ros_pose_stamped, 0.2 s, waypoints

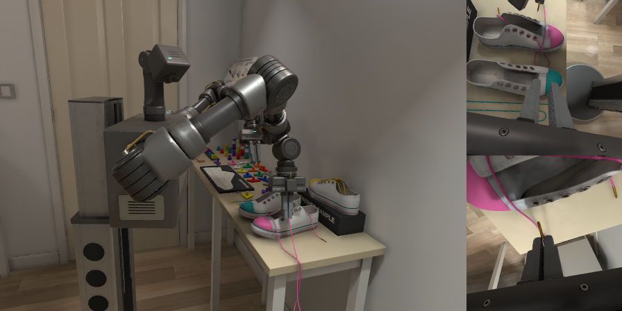R 468 -59 99, 2 -31 -95, 99 11 -1, 2. L 395 187 214, 7 -58 -81, -99 -12 0, 12. Base. Camera 228 -906 507, 7 97 -25, 100 -6 4
right_pose: {position: {x: 0.4682, y: -0.0589, z: 0.0995}, orientation: {x: 0.658, y: 0.737, z: -0.107, w: 0.112}}
right_gripper: {position: 0.0025}
left_pose: {position: {x: 0.3952, y: 0.1875, z: 0.2138}, orientation: {x: 0.712, y: -0.631, z: 0.231, w: 0.206}}
left_gripper: {position: 0.0124}
base: {forward: 0.0000, left: 0.0000, turn_left: 0.000}

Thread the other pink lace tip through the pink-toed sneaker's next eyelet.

right_pose: {position: {x: 0.4707, y: -0.0511, z: 0.0855}, orientation: {x: 0.655, y: 0.734, z: -0.121, w: 0.133}}
right_gripper: {position: 0.0004}
left_pose: {position: {x: 0.3953, y: 0.1872, z: 0.2146}, orientation: {x: 0.709, y: -0.633, z: 0.232, w: 0.206}}
left_gripper: {position: 0.0134}
